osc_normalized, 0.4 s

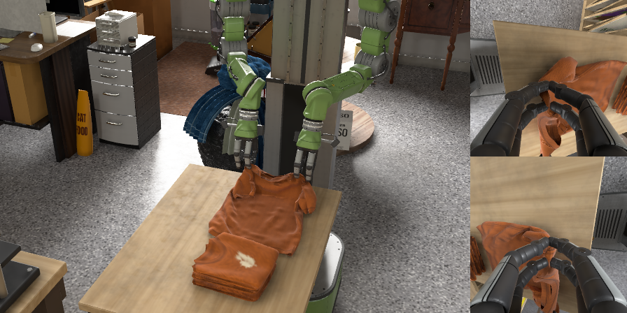R 334 -87 85, 30 3 -95, -95 2 -30, 0, tips 18 -4 147, 18 5 148, -18 8 144, -18 -8 144. L 335 107 85, 30 -4 -95, 96 1 30, 0, tips 18 5 147, 18 -4 147, -18 -7 143, -18 9 144. Base. Camera 1822 387 1024, -82 -28 -50, -33 94 1

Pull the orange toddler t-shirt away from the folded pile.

[-0.190, -0.002, -0.190, -0.002, 0.017, 0.012, 1.00, 0.000, 0.000, 0.000, 0.000, 0.000, 0.000, 0.000, 0.000, 0.000, 0.000, 0.000, 0.000, -0.191, -0.008, -0.185, -0.008, 0.018, 0.002, 1.00, 0.000, 0.000, 0.000, 0.000, 0.000, 0.000, 0.000, 0.000, 0.000, 0.000, 0.000, 0.000, 0.000, 0.000, 0.000]
